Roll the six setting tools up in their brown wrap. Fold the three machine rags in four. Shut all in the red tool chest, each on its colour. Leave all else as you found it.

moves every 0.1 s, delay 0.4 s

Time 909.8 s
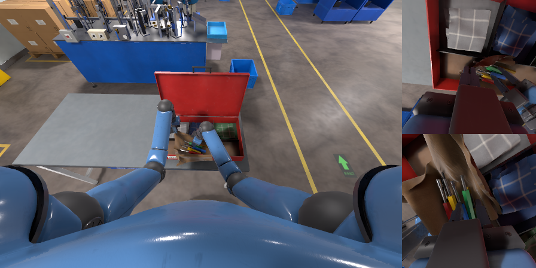C558 R489703359468594512535500594032e541644279 L460682369505600503600495499004e451640289 E500558

R495500501
R495501500
R495502500500499500500
R496503501
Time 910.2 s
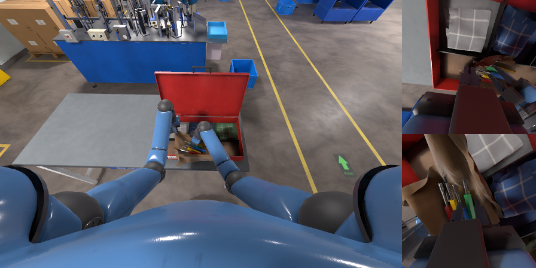C558 R487703359468594512535500594025e539644280 L460682369505600503600495499004e451640289 E500558

R497503501501500500503
R497504501
R498505500500500500500
R499505500
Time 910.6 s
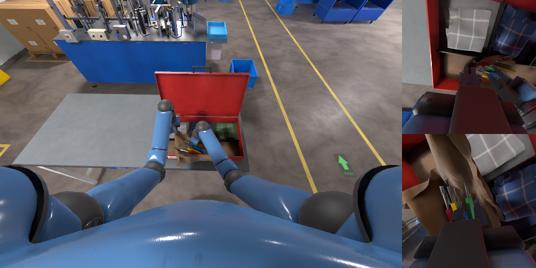C558 R484704359468594511534500594025e538643281 L460682369505600503600495499004e451641289 E500558

R499505500500500500495
R499505500
R499504500
R500504500500500500505
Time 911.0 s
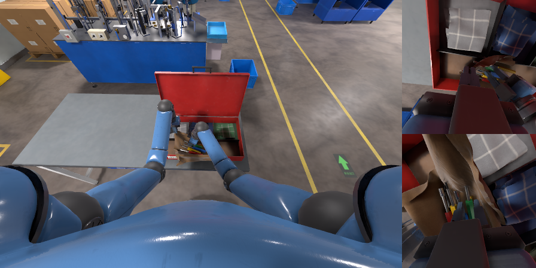C558 R483706360468594512534499594028e537642282 L460682369505600503600495499004e451640289 E500558

R500505500
R500504500
hold
hold
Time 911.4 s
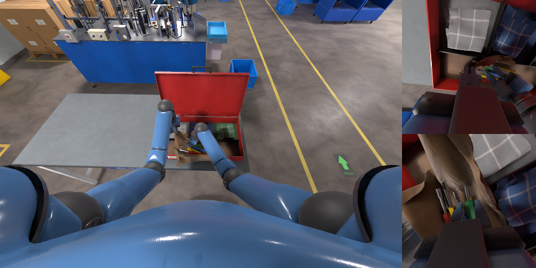C558 R483708360468594512533499594028e537642283 L460682369505600503600495499004e451641289 E500558

hold
hold
hold
hold
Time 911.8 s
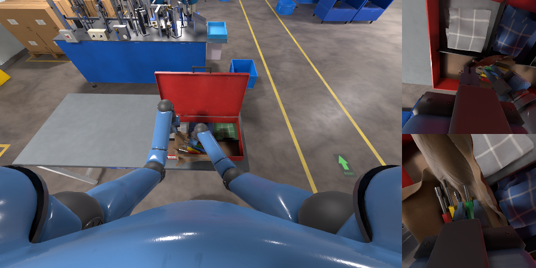C558 R483710360468594512534499594023e537642283 L460682369505600503600495499004e451641289 E500558

hold
R500500500500500500493
hold
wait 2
R500499500500500500493
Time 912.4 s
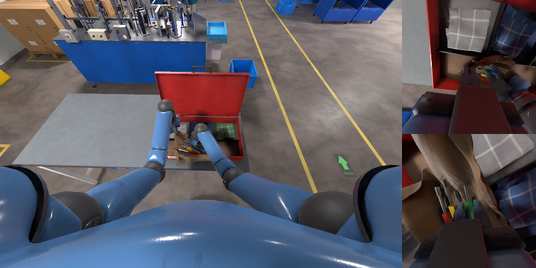C558 R483710360468594512533499594023e537642283 L460682369505600503600495499004e451640289 E500558

hold
R500499499500500500493
R500500499
hold
